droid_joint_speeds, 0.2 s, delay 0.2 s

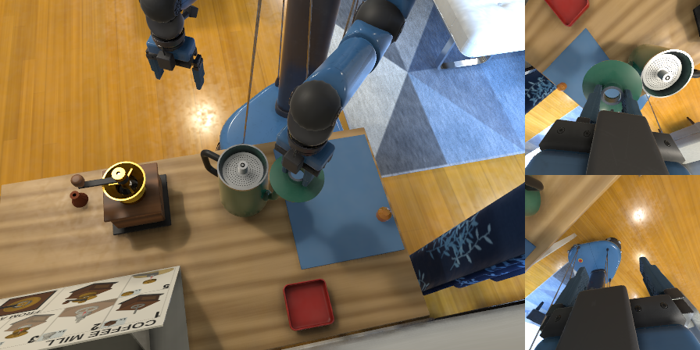R joints 6 -11 121 0 -110 -5, 358 -243 969, 0 0 -100, 0 -100 0, 94. L joints -14 23 90 0 -112 -7, 551 95 1028, 2 0 -100, -36 -93 -1, 39. Torso joints 817. Base. Camera 897 102 1739, -41 -9 -91, -28 96 2

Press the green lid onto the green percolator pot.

[0.00, 0.00, 0.00, 0.00, 0.00, 0.00, 0.00, -0.22, 0.17, -0.36, 0.02, 0.15, 0.05, 0.69, 0.000, 0.000, 0.000, 0.00]
